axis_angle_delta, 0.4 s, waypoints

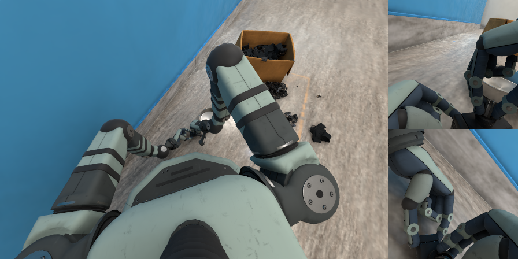R 420 -122 52, 1 0 -100, 85 52 1, 5, tips 12 29 104, 20 46 106, 6 48 106, -9 36 47. L 423 -92 24, -9 -87 -49, -100 10 0, 15, tips 13 -20 104, 13 -58 105, 5 -38 53, -9 -36 47. Head -17 63. Camera 113 -19 723, 43 -13 -89, -30 -96 0

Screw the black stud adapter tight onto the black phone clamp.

right position: 0.0 0.0 0.0; rotation: -0.38 0.21 0.90 0.2; gripper: 0.5; thumb: 0.0 -0.1 0.0; index: 0.0 0.0 0.0; ring: 0.0 0.0 0.0
left position: 0.0 0.0 0.0; rotation: 0.89 -0.46 -0.04 0.8; gripper: 0.0; thumb: 0.1 -2.3 -0.7; index: 0.4 2.5 -1.0; middle: 0.0 0.0 0.0; ring: 0.0 0.1 0.1
head: -0.4 -0.2
